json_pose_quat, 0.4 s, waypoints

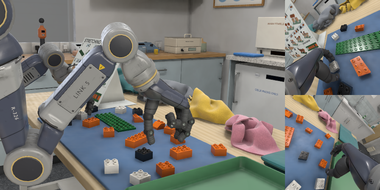R 431 -279 98, 1 0 -100, 99 -13 1, 52, tips 15 13 124, 24 80 125, 6 80 125, -10 40 66, -21 39 60. L 413 212 29, 0 0 -100, -88 -47 0, 52, tips 15 -13 124, 24 -80 125, 7 -80 125, -10 -40 66, -21 -39 60. Base. Camera 44 -829 338, 50 84 -22, 86 -51 2
{"right": {"position": [0.431, -0.279, 0.098], "rotation": [0.002, 0.751, 0.661, 0.002], "gripper": 0.052, "thumb": [0.015, 0.013, 0.124], "index": [0.024, 0.080, 0.125], "middle": [0.006, 0.080, 0.125], "ring": [-0.010, 0.040, 0.066], "little": [-0.021, 0.039, 0.060]}, "left": {"position": [0.413, 0.212, 0.029], "rotation": [0.002, 0.858, -0.513, -0.001], "gripper": 0.052, "thumb": [0.015, -0.013, 0.124], "index": [0.024, -0.080, 0.125], "middle": [0.007, -0.080, 0.125], "ring": [-0.010, -0.040, 0.066], "little": [-0.021, -0.039, 0.060]}, "base": [0.000, 0.000, 0.000]}

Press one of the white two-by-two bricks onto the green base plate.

{"right": {"rotation": [0.002, 0.750, 0.662, 0.001], "middle": [0.006, 0.079, 0.125]}, "left": {"gripper": 0.029, "thumb": [0.015, -0.025, 0.124], "index": [0.024, -0.068, 0.125], "middle": [0.007, -0.068, 0.125]}}
